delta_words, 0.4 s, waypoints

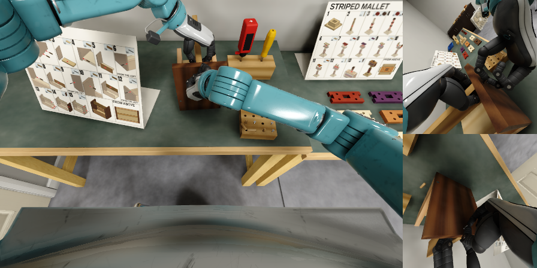R -13 373 408, -11 12 99, -56 81 -16, 0, tips 18 35 106, 19 51 107, 7 44 68. L -5 375 450, -1 100 9, -100 0 -7, 11, tips 17 -32 124, 23 -58 125, 5 -58 125. Base. Head 0 62. Camera 1367, 0 88 47, 100 0 0

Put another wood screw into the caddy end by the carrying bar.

R open 13t499489501i498515500m500499503 L down 1 away 1 tipaway 0 close 11t505456475i496526487m500520488
